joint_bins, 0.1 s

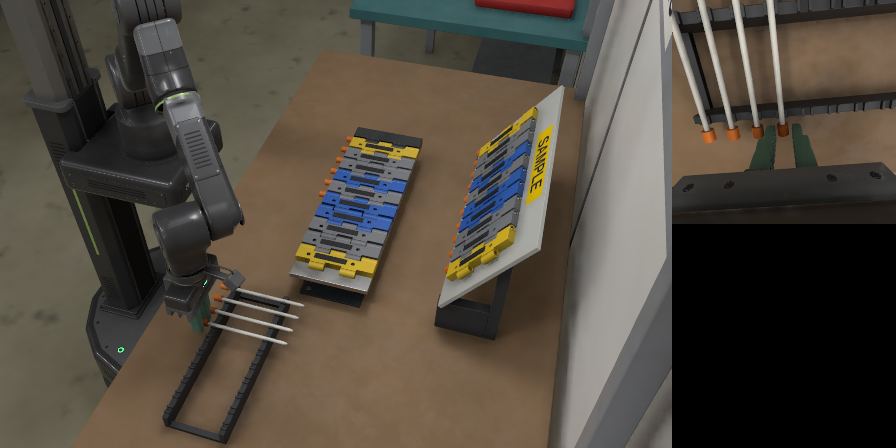R joints 47 50 76 0 54 -46, 399 -455 39, 0 0 -100, 0 -100 0, 19. Torso joints 480. Base. Camera 862 -1085 1009, -22 67 -70, 95 30 -1

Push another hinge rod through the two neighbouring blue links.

128 128 127 129 130 127 44 128 128 128 128
